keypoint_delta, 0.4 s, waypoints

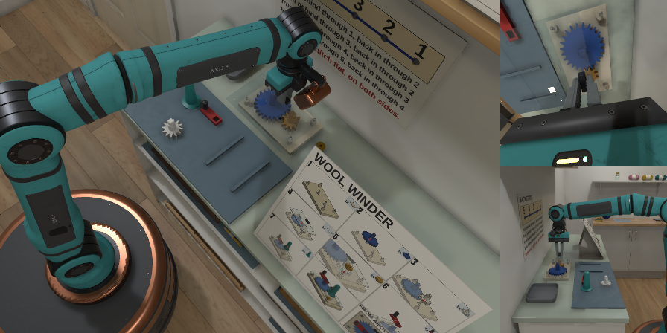R 125 888 640, 0 100 1, 75 -1 66, 12. Base. Camera 1001, 4 90 44, 100 -4 0

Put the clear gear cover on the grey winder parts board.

R434539416508499507489500491 B500500500
